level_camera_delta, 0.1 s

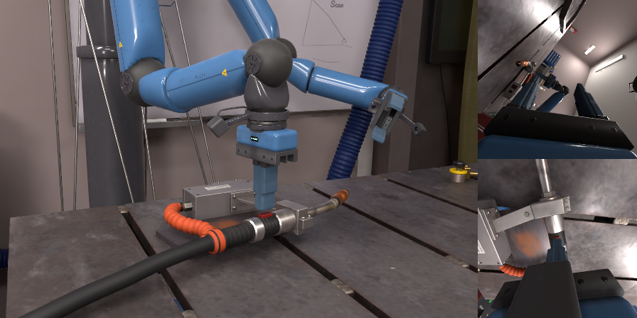R 45 252 778, 0 100 0, 64 0 -77, 0. L 326 165 1079, -31 11 -94, 35 -91 -22, 70. Camera 333, 0 23 97, 100 -1 0

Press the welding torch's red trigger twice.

R500513501500500500500 L500500500500500500500
